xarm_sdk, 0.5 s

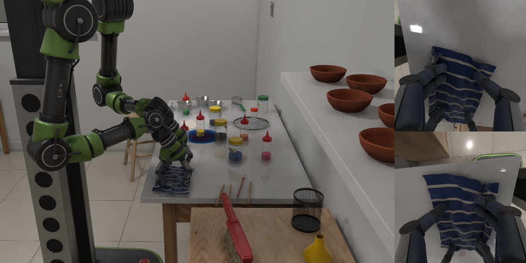R 325 -66 23, -1 0 -100, -100 -4 1, 50, tips 0 -34 145, 12 33 146, -12 33 147. L 319 54 24, -1 -1 -100, 100 9 -1, 49, tips 0 34 146, 12 -33 147, -12 -33 146. Base. Camera 507 -1347 728, -7 93 -37, 100 7 -1
right.set_servo_cartesian([325.1, -65.7, 23.0, 179.2, -0.1, -87.5])
right.set_gripper_position(337)
right.move_thumb(0.0, -34.0, 145.2)
right.move_index(11.5, 33.0, 146.5)
right.move_middle(-11.5, 33.1, 146.6)
left.set_servo_cartesian([318.8, 54.1, 24.0, -179.2, 0.4, 94.9])
left.set_gripper_position(333)
left.move_thumb(0.0, 33.6, 145.8)
left.move_index(11.5, -32.9, 146.5)
left.move_middle(-11.5, -33.1, 146.5)
base.move(0.0, 0.0, 0.0)

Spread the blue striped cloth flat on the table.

right.set_servo_cartesian([325.4, -64.8, 19.9, 179.4, 0.0, -87.6])
right.set_gripper_position(338)
right.move_thumb(0.0, -34.6, 145.2)
right.move_index(11.5, 33.3, 146.5)
right.move_middle(-11.5, 33.4, 146.6)
left.set_servo_cartesian([318.7, 54.1, 20.7, -179.2, 0.4, 94.9])
left.set_gripper_position(337)
left.move_thumb(0.0, 33.8, 145.8)
left.move_index(11.5, -33.2, 146.5)
left.move_middle(-11.5, -33.4, 146.5)
base.move(0.0, -0.1, 0.0)
